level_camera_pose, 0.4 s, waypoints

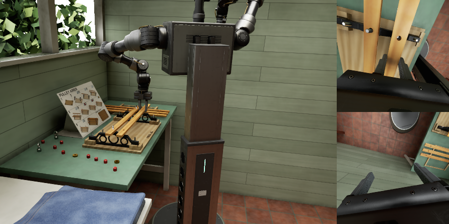R 365 79 1998, 0 100 0, -96 0 -27, 110. L -151 528 1749, 0 100 0, 98 0 -20, 31. Base. Camera 642, 1 30 96, 100 -3 0
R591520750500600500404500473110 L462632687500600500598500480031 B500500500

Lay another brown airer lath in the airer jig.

L462633687500600500598500480000
